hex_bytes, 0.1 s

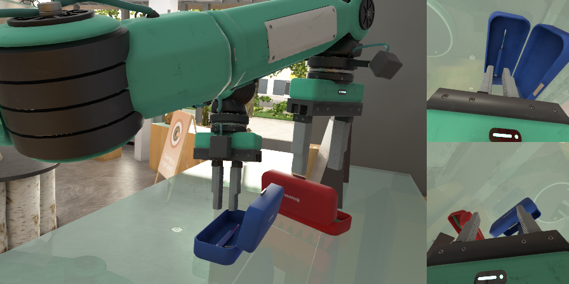R 164 110 494, 0 100 0, -83 0 -56, 70. L 37 208 565, 3 97 -25, 91 -13 -39, 18. Camera 278, 1 18 98, 100 -8 0

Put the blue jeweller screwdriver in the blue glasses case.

7FF7FF8008008008005C57FC7D26E1847881800D68
